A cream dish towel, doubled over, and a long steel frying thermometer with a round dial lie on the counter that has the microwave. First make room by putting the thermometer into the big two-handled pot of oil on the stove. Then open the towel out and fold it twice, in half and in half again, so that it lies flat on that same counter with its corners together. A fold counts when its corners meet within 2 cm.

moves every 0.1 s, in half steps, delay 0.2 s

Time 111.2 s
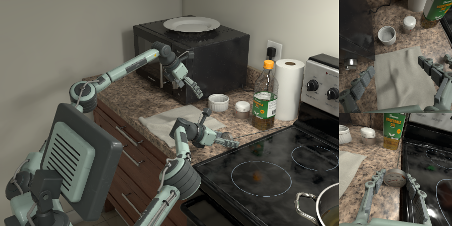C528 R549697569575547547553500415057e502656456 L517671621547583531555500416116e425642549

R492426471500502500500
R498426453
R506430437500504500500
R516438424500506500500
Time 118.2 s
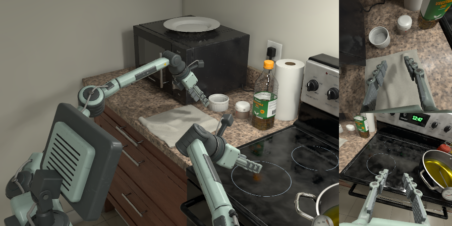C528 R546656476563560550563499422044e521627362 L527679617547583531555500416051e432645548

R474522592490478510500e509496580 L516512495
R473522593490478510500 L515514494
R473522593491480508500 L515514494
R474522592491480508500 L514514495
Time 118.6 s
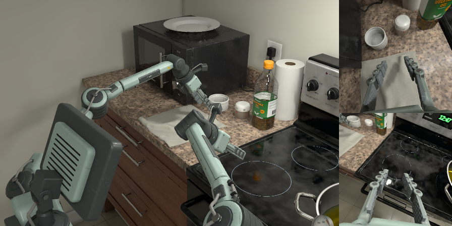C528 R539661497550567554575498433044e523625380 L530682616547583531555500416051e435647547

R475520587491480508500 L514512495
R477518578492482507500 L514510495
R480516568494484505500 L512510497
R487514553496488505500 L510508497
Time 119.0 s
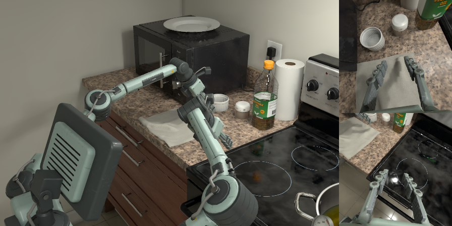C528 R534665515538574555583498444044e523627400 L533685615547583531555500416051e437648547

R490510538496490505500 L507504498
R497504520
hold
hold
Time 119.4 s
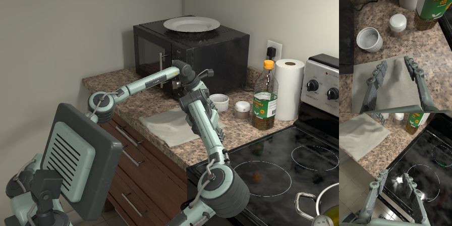C528 R529669530528579554589500454044e522631413 L535687615547583531555500416051e439650546

L500502500
R500500500 L500502500
hold
L502510501
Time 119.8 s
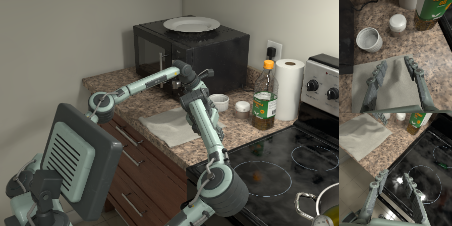C528 R529669531528579555589500455044e522631413 L536687615547583531555500416051e439650546

L506528505498500503500
L509540507496500505500
L510542503498500503500
L505536504
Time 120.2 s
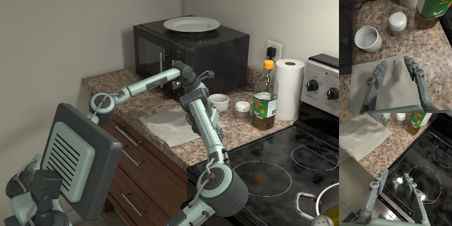C528 R529669531528579555589500455044e522631413 L536690615546584530555500416051e441652545

L502526501
L500516500
L500506500
L500504500
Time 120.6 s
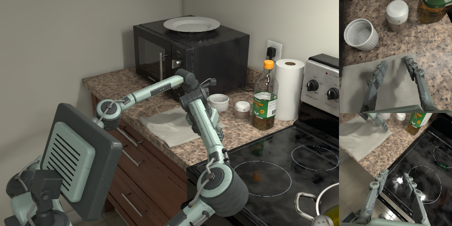C528 R529669531528579555589500455044e522631413 L537698616545585529555500416051e444656545

hold
hold
L500498500
L500494500
L502494501
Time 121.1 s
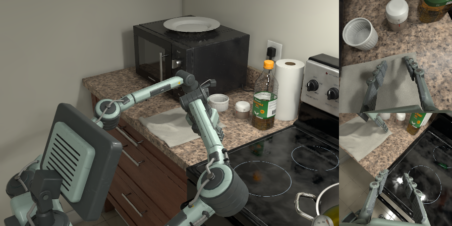C528 R529669531528579555589500455044e522631413 L537698616545584529555500416051e444656545

hold
hold
L500500500
L500500500500500500460
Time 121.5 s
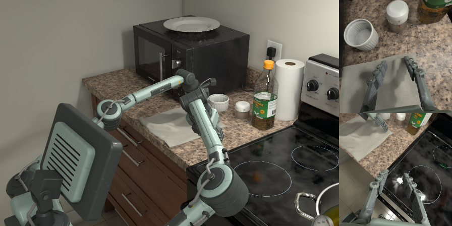C528 R529669531528579555589500455044e522631413 L538697616545585529555500416051e445656545

L500498500500500500460
L500500500500500500460
L500500500
L500500500500500500460
L500500500500500500469
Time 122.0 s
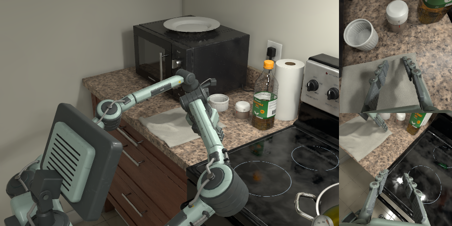C528 R529669531528579555589500455044e522631413 L538697616545585529555500416043e445656545

hold
hold
hold
hold
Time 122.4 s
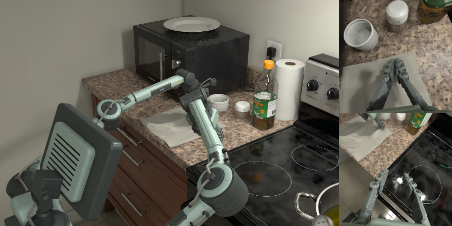C528 R529669531528579555589500455044e522631413 L538697616545585529555500416002e445656545

hold
hold
L493484489492504497500
L486466479485506491500
L479452471479508484500
